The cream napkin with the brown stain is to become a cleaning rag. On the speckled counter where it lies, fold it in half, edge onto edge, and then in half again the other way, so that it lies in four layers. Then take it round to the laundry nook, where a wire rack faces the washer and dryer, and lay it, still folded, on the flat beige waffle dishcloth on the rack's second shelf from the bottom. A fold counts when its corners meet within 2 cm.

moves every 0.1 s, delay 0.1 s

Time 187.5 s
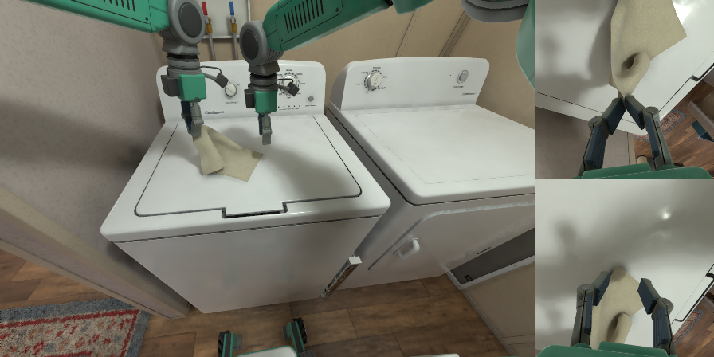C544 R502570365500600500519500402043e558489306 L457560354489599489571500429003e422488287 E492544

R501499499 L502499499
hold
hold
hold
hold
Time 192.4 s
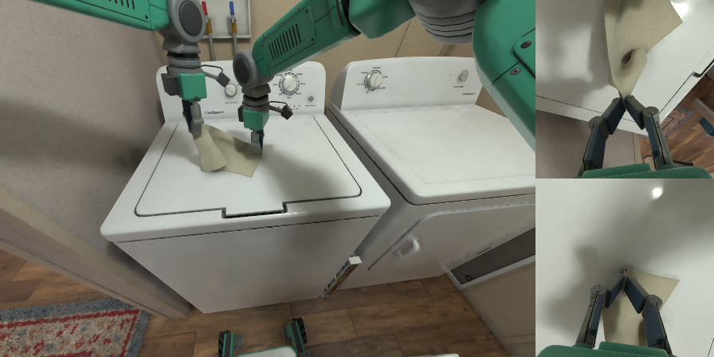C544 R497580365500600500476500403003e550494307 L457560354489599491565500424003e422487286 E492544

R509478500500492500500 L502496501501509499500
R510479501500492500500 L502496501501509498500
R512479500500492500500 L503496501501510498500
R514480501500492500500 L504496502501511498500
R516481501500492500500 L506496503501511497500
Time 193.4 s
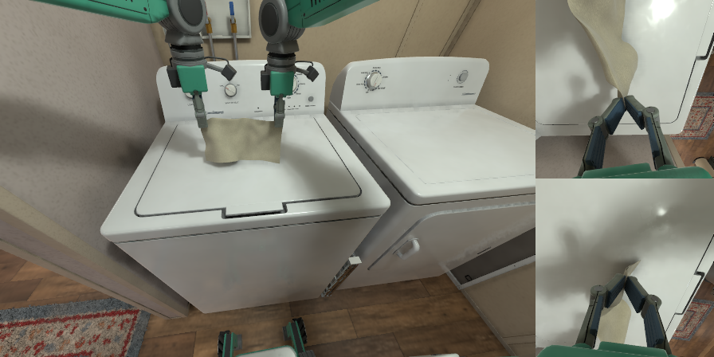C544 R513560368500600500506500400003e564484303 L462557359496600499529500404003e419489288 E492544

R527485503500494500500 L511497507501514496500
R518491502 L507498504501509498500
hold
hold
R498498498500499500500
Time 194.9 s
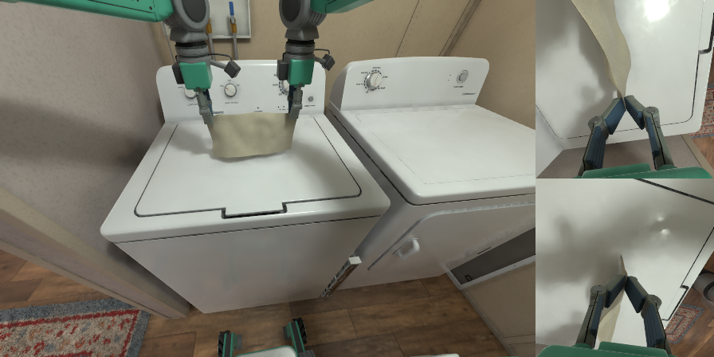C544 R521556369500600500514500401003e572482302 L465556362500600500514500401003e420492289 E492544

hold
hold
hold
hold
hold
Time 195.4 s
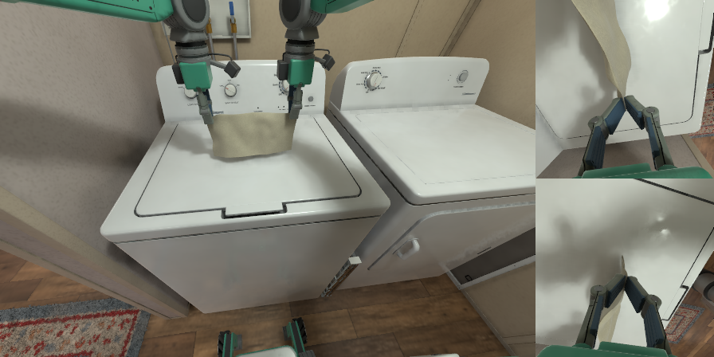C544 R521556369500600500514500401003e572482302 L465556362500600500514500401003e420492289 E492544

hold
hold
R501502498505500501500 L499502497504500504500
R503507496509500501500 L499507495508500507500
R504509492510500502500 L500509492510500507500e500492494
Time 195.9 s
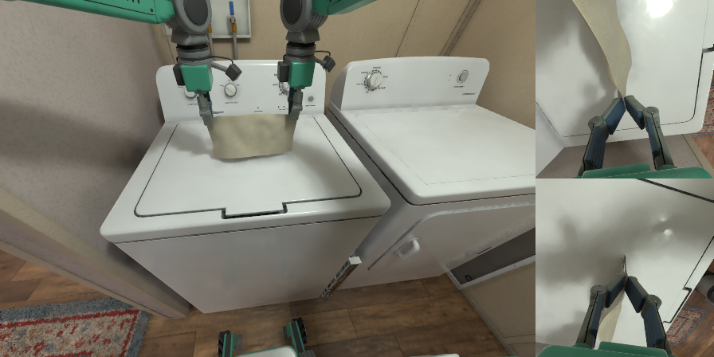C544 R522557369499600505514505401003e572481301 L465557361496600504514505401003e421491288 E492544

R503510490510500502500 L500511490510500506500
R502514489510500501500 L500514488510500504500
R502517485510500501500e501490490 L501517485509500502500
R502519481510500501500e498490489 L502519481509500501500
R502520478509500502500 L502520478509500501500
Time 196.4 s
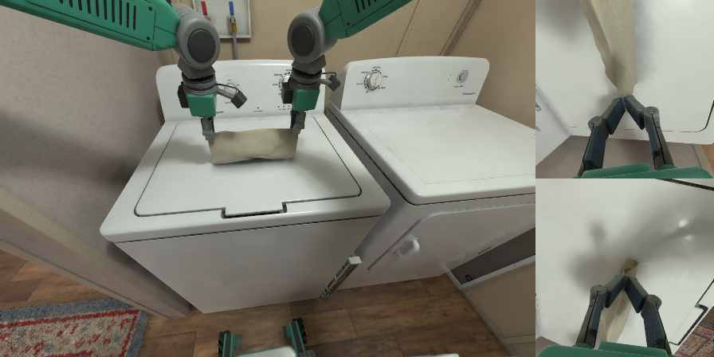C544 R523566363497597523514523404003e575473295 L465566355488597522513523404003e420484283 E492544

R503522476508500501500 L503521476508500501500
R503521476508500501500 L503521476508500501500
R503520476507500501500 L503521476507500500500
R503518476506500501500 L503519476506500500500e513493495
R502515478505500500500 L502515478504500501500
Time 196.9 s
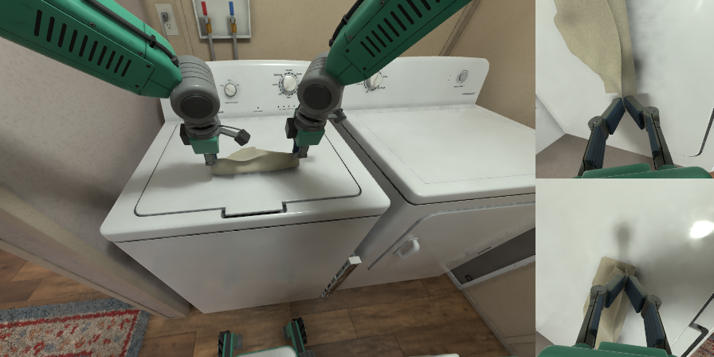C544 R525578351495593537513537408003e566466285 L467578343487592536512538408003e424476278 E492544

R502513479504500500500 L502513479503500501500
R503510479 L503510480502500500500
R503508481501500500500 L503508481502500500500
R502504488 L502504488
hold
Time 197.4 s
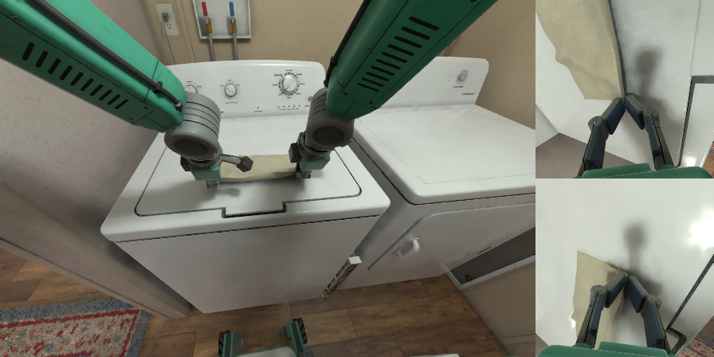C544 R526584341495591542513542410003e548464275 L468584333486590541512543410003e433472274 E492544

hold
hold
R500499499
hold
R501499499
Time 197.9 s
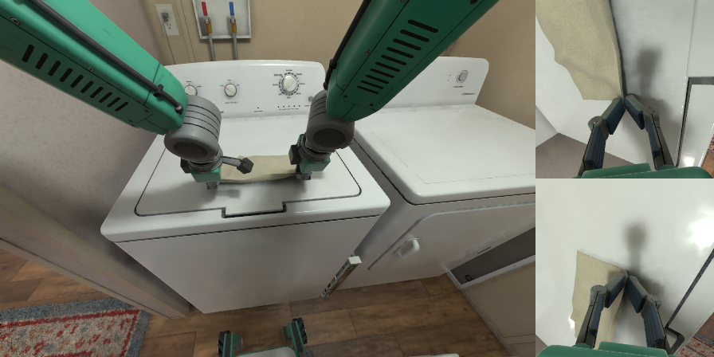C544 R526585341495591542513542410003e547464274 L469585333486590541512542410003e433472274 E492544

L501498499
hold
hold
hold
hold
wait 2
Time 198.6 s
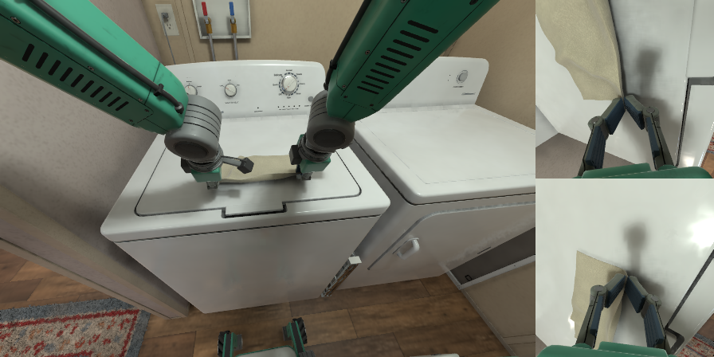C544 R527585341495591542513542410003e547464274 L469584333486590541512543410003e433472274 E492544

hold
hold
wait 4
R500498498501500500531 L500499499500500500531
hold
L500498499
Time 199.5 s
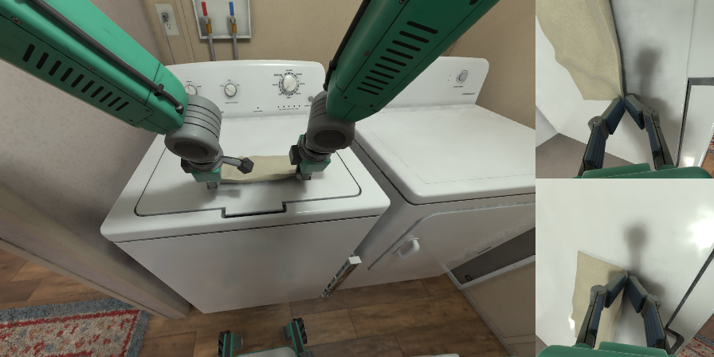C544 R526585341495590542513543410003e546464274 L469585333486590541512542410003e433472274 E492544

hold
L500498499
hold
hold
R501498499 L500498499
R501497498 L500497498
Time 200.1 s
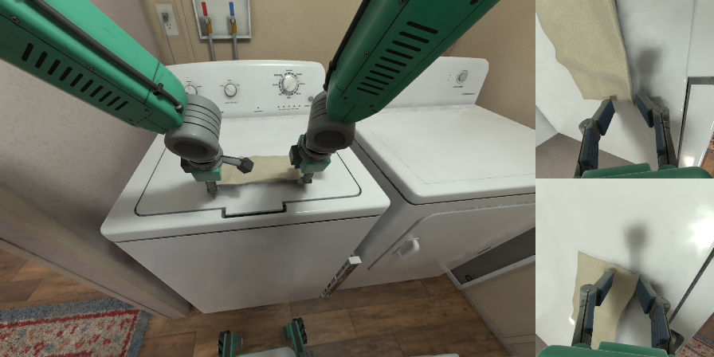C544 R527585341495590542513543410034e546464274 L469584333486590541512542410034e433472274 E492544

R500496497 L501496497
R500496496 L501496496
R501495496 L500495496
R501493495 L500493495
R501487492498500500500 L501488492498500500500
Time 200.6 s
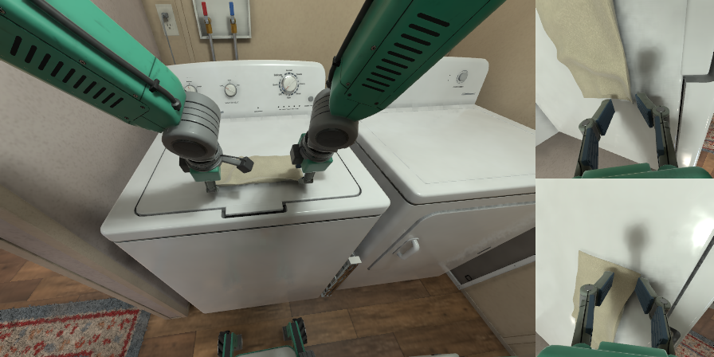C544 R527583339495590542513543410034e547463272 L469583332486590541512542410034e433471273 E492544

R501481489496500500500 L502482489496500500500e483497496
R502478489495500500500 L502478489495500499500e478498496
R502478490494500499514 L501477490494500499500e478499496
R499483494493499498500 L499481492494499499500
R497489498493498498500 L498485494495497498500
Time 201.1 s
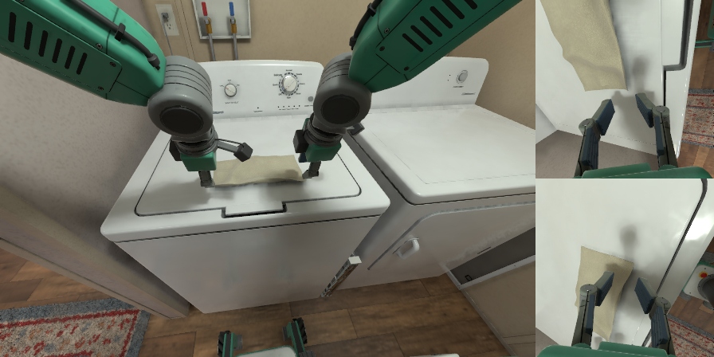C544 R527573335495594535513535407034e564459272 L469573327487593533513535407034e425469270 E492544

R495493501493496498500 L495489495495495497500
R493493502493493498500 L493489494495493497500
R491493503493491498500 L490490493495491496500
R490494504493489498500 L489490493496489495500
R489495505493487497500 L487491493496487495500
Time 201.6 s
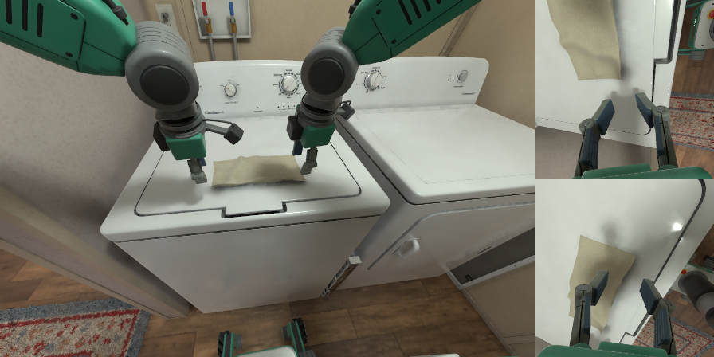C544 R524570336496598521526522406048e577463281 L466567324489597523526525407034e416469267 E492544

R488495506494486497500 L486492493496486495500
R487495507494485497500 L486493493497485494500
R487495507494484497500 L485492493498485494500
R486496507494483497500 L484492494498484494500e481502494
R486497507495483498500 L484493493498484495500
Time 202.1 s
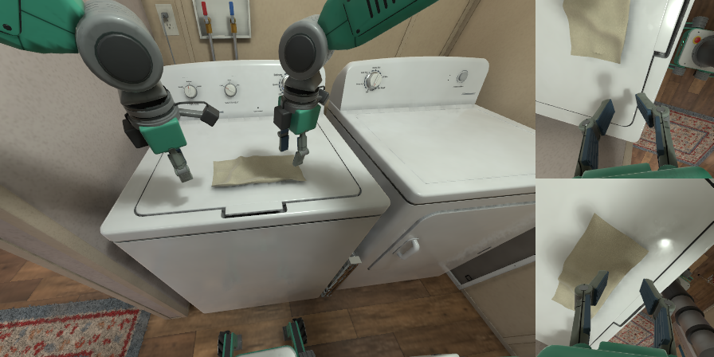C544 R517568340498600508553508415048e580471292 L458563321495599516553516417034e408468263 E492544

R486497507496483498500 L484495493498484495500
R487497507497483498500 L485494494499484495500
R487498507498484499500 L486493495500485496500
R488498506498485499500 L487494495500486496500
R489499506499486499500 L488494495500487497500
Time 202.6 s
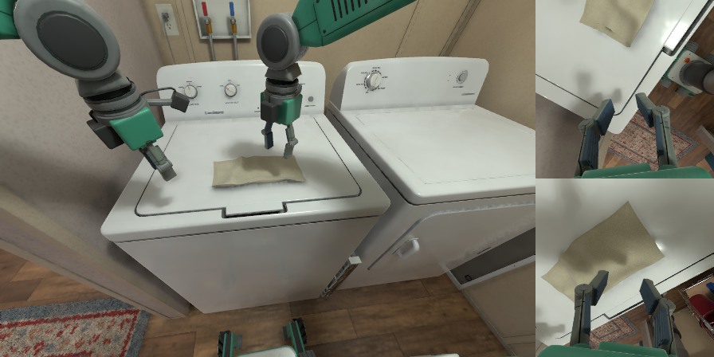C544 R510567344500600501577501436048e576479300 L450561318500599513576508436034e400467257 E492544

R489499506500486500500 L488494496500487498500
R489499506500486500500 L488494497500486499500
R489499506500486500500 L488494497500486500500e499498495
R489499507500486500500 L488494498499486501500e501498497
R488499506499486500500 L488495499498486502500e504498499
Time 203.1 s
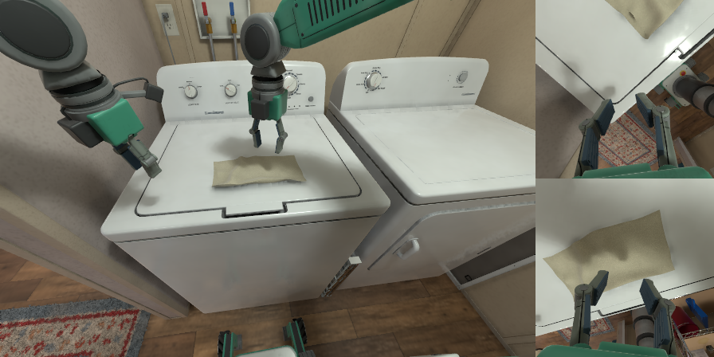C544 R503567348501600500591499458048e572484305 L443559317500599513590506457034e397465251 E492544

R489499506500486500500 L487495500498485503500
R489499507500485500500 L487495500498485503500
R489499507500485500500 L488495499497485503500
R489500506500485500500 L487495500497485504500
R488500507501485501500 L487496501497484504500
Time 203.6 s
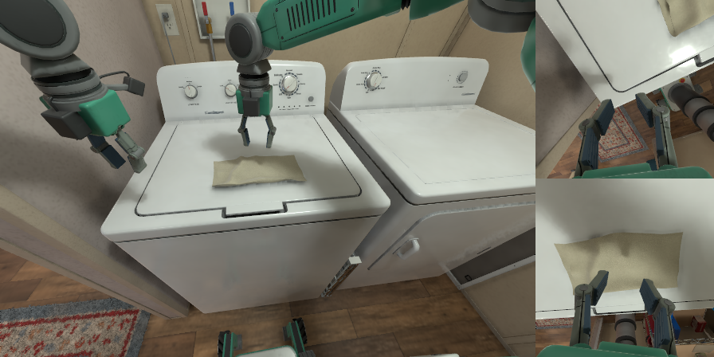C544 R497567353502600499599498485048e566490309 L435557317492599507598509484034e401463249 E492544

R488500507501485501500 L488496501497484505500
R489500507501485501500 L488496501498484505500
R489501506501486501500 L488496501498485505500
R493500503501491501500e494512506 L492497501498490503500
Re498507504 L498498500
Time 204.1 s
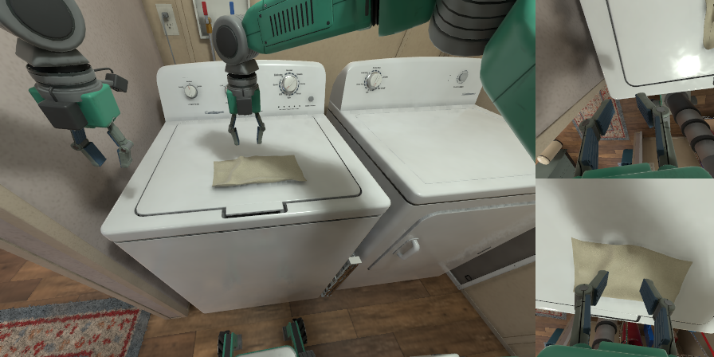C544 R490568357501600500599499512048e560496311 L428555318483599498598517512034e407461250 E492544

hold
R502498499500500500500
hold
R501499499
hold
hold
